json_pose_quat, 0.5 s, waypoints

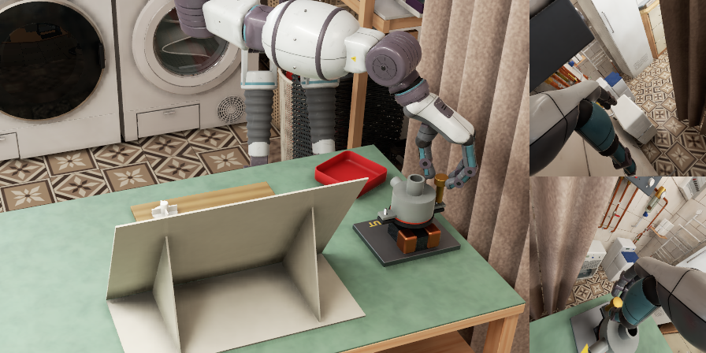R 851 156 146, 0 -1 -100, 56 83 -1, 23, tips 23 36 152, 34 78 154, 9 80 154. L 572 776 199, 0 0 -100, -100 0 0, 119, tips 21 13 152, 30 -130 154, 6 -130 154. Camera 2231 -368 1035, -84 11 -53, 12 99 2
{"right": {"position": [0.851, 0.156, 0.146], "rotation": [0.001, 0.293, 0.956, -0.004], "gripper": 0.023, "thumb": [0.023, 0.036, 0.152], "index": [0.034, 0.078, 0.154], "middle": [0.009, 0.080, 0.154]}, "left": {"position": [0.572, 0.776, 0.199], "rotation": [0.000, 0.707, -0.707, 0.000], "gripper": 0.119, "thumb": [0.021, 0.013, 0.152], "index": [0.030, -0.130, 0.154], "middle": [0.006, -0.130, 0.154]}}

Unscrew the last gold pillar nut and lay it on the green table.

{"right": {"position": [0.850, 0.157, 0.143], "rotation": [0.002, 0.623, 0.783, -0.001], "thumb": [0.022, 0.036, 0.153], "index": [0.034, 0.078, 0.155], "middle": [0.009, 0.079, 0.155]}}
